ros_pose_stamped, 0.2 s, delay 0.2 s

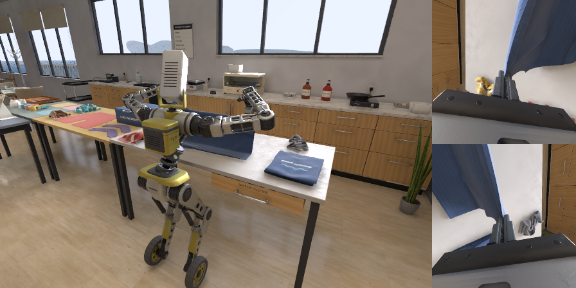R 460 -315 1065, 46 0 -89, 89 1 46, 3. L 458 317 1066, 46 -1 -89, -89 0 -46, 4. Base. Camera -881 -804 1448, 81 46 -37, 50 -87 1
right_pose: {position: {x: 0.4597, y: -0.3146, z: 1.0652}, orientation: {x: 0.685, y: 0.689, z: 0.167, w: 0.168}}
right_gripper: {position: 0.0032}
left_pose: {position: {x: 0.4585, y: 0.3166, z: 1.0655}, orientation: {x: -0.686, y: 0.688, z: -0.169, w: 0.166}}
left_gripper: {position: 0.0037}
base: {forward: 0.0000, left: 0.0000, turn_left: 0.000}

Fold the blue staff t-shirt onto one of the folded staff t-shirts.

right_pose: {position: {x: 0.4990, y: -0.3146, z: 1.0271}, orientation: {x: 0.694, y: 0.692, z: 0.139, w: 0.141}}
right_gripper: {position: 0.0014}
left_pose: {position: {x: 0.4972, y: 0.3166, z: 1.0267}, orientation: {x: -0.695, y: 0.692, z: -0.138, w: 0.139}}
left_gripper: {position: 0.0015}
base: {forward: -0.0001, left: 0.0000, turn_left: 0.000}
